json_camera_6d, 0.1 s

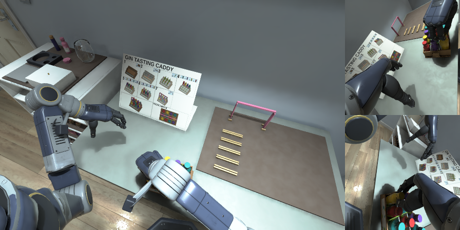R -83 210 571, 2 62 79, -63 -60 49, 15, tips 14 29 124, 24 58 126, 6 60 126, -10 43 56, -22 42 51. L -249 59 631, 0 63 77, -92 30 -25, 96, tips 15 12 123, 21 -106 124, 4 -106 125, -13 -107 122, -28 -104 102. Base. Camera 710, 0 -63 -78
{"right": {"position": [-0.083, 0.210, 0.571], "rotation": [-0.775, 0.504, -0.381, -0.631, -0.602, 0.489], "gripper": 0.015, "thumb": [0.014, 0.029, 0.124], "index": [0.024, 0.058, 0.126], "middle": [0.006, 0.060, 0.126], "ring": [-0.010, 0.043, 0.056], "little": [-0.022, 0.042, 0.051]}, "left": {"position": [-0.249, 0.059, 0.631], "rotation": [0.390, 0.714, -0.582, -0.921, 0.302, -0.247], "gripper": 0.096, "thumb": [0.015, 0.012, 0.123], "index": [0.021, -0.106, 0.124], "middle": [0.004, -0.106, 0.125], "ring": [-0.013, -0.107, 0.122], "little": [-0.028, -0.104, 0.102]}, "base": [0.000, 0.000, 0.000]}

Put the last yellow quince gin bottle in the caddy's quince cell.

{"right": {"position": [-0.083, 0.219, 0.583], "rotation": [-0.776, 0.503, -0.380, -0.631, -0.604, 0.487], "gripper": 0.000, "thumb": [0.016, 0.039, 0.121], "index": [0.022, 0.049, 0.123], "middle": [0.006, 0.058, 0.125], "ring": [-0.011, 0.042, 0.056], "little": [-0.021, 0.042, 0.051]}, "left": {"position": [-0.249, 0.059, 0.631], "rotation": [0.390, 0.714, -0.581, -0.921, 0.302, -0.247], "gripper": 0.096, "thumb": [0.015, 0.012, 0.123], "index": [0.021, -0.106, 0.124], "middle": [0.004, -0.106, 0.125], "ring": [-0.013, -0.107, 0.122], "little": [-0.028, -0.104, 0.102]}, "base": [0.000, 0.000, 0.000]}
